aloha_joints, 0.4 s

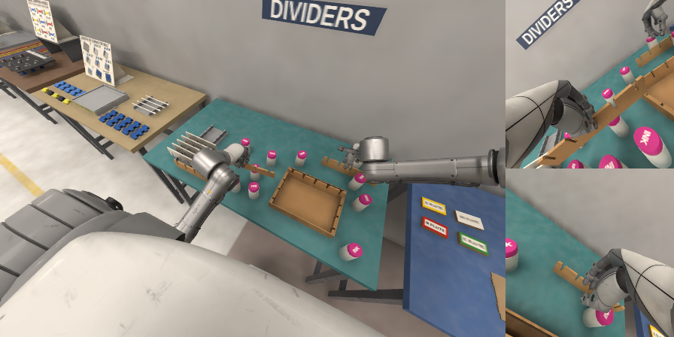R joints 84 44 -119 95 34 -45 114, 723 -164 135, 1 0 -100, 100 -10 1, 16, tips 16 35 134, 26 66 136, 7 67 136, -11 44 71. L joints -5 14 -14 135 1 -75 14, 509 248 172, 27 -3 -96, -96 10 -27, 1, tips 17 -44 134, 24 -62 135, 6 -60 134, -11 -43 71. Torso joints 905. Base. Camera 123 30 735, 54 24 -81, 41 -91 0
[-0.086, 0.238, -0.247, 2.355, 0.015, -1.305, 0.251, 0.01, 0.017, -0.044, 0.134, 0.024, -0.062, 0.135, 0.006, -0.060, 0.134, -0.011, -0.043, 0.071, 1.470, 0.761, -2.078, 1.656, 0.588, -0.791, 1.992, 0.15, 0.016, 0.035, 0.134, 0.026, 0.066, 0.136, 0.007, 0.067, 0.136, -0.011, 0.044, 0.071, 0.905, 0.000, 0.000, 0.000]

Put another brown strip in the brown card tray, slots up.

[0.037, 0.207, -0.521, 2.214, -0.231, -1.279, 0.485, 0.00, 0.019, -0.054, 0.131, 0.024, -0.056, 0.133, 0.006, -0.055, 0.132, -0.011, -0.043, 0.071, 1.493, 0.780, -2.118, 1.464, 0.745, -0.610, 1.823, 0.15, 0.016, 0.035, 0.134, 0.026, 0.066, 0.136, 0.007, 0.067, 0.135, -0.011, 0.043, 0.072, 0.904, 0.000, 0.000, 0.000]
